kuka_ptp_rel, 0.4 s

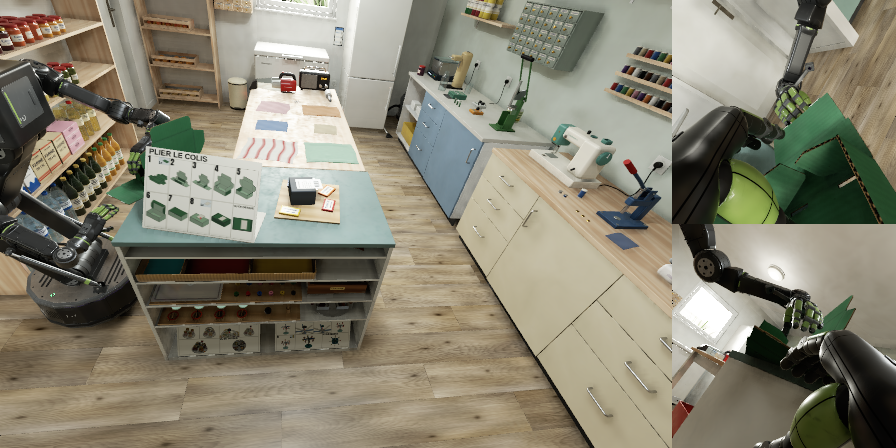R joints -4 24 11 65 130 -92 -113, 363 -247 796, 38 83 -41, 17 37 91, 76, tips 15 1 125, 21 92 125, 4 92 125, -12 92 122, -28 94 108. L joints 60 6 -52 64 94 -86 -80, 475 -77 933, 1 -26 -97, 56 80 -21, 96, tips 15 11 123, 21 -102 126, 4 -106 125, -13 -106 121, -28 -104 103. Torso joints 441. Base. Camera 1001 -1382 1701, 21 75 -63, 98 -17 12

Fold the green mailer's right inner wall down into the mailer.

R: PTP_REL {A1 1.01, A2 -1.49, A3 -1.55, A4 1.02, A5 -0.99, A6 2.40, A7 0.20}
R: GRIP(75.2)
L: PTP_REL {A1 -1.75, A2 -0.43, A3 -0.50, A4 -2.19, A5 -0.90, A6 1.17, A7 -3.00}
L: SET_thumb({thumb_x 0.0, thumb_y 1.0, thumb_z 0.0})
L: SET_little({little_x -0.3, little_y -1.6, little_z -0.7})
SET_torso({t1 0.9})
